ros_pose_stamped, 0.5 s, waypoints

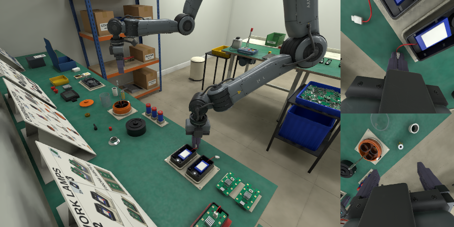R 530 -182 210, 0 0 -100, 0 -100 0, 94. L 228 276 13, 0 0 -100, 98 -20 0, 6. Base. Camera 440 815 575, -15 -81 -57, -98 18 0
right_pose: {position: {x: 0.5303, y: -0.1818, z: 0.2100}, orientation: {x: -1.000, y: 0.000, z: 0.000, w: 0.000}}
right_gripper: {position: 0.0940}
left_pose: {position: {x: 0.2282, y: 0.2760, z: 0.0131}, orientation: {x: -0.773, y: -0.634, z: 0.001, w: 0.000}}
left_gripper: {position: 0.0058}
base: {forward: 0.0000, left: 0.0000, turn_left: 0.000}

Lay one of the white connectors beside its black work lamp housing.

left_pose: {position: {x: 0.2222, y: 0.2750, z: 0.0165}, orientation: {x: -0.818, y: -0.576, z: 0.001, w: 0.000}}
left_gripper: {position: 0.0053}
